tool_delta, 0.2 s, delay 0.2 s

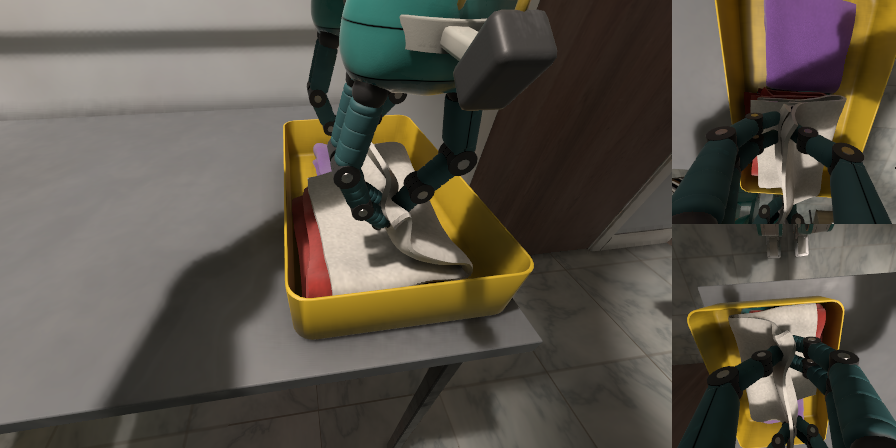R 43 135 177, -4 100 4, -99 -4 -13, 1, tips 0 -9 144, 12 10 146, -12 9 146. L 19 134 314, -4 100 0, 99 4 13, 3, tips 0 10 143, 12 -11 146, -12 -11 146. Base. Head -8 42. Camera 1041, 0 67 74, 100 0 0

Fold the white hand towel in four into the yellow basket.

R502519525491501500499t500511495i500490496m500491496 L500479526508499500497t500491496i500508497m500508497 B500500500 E500500
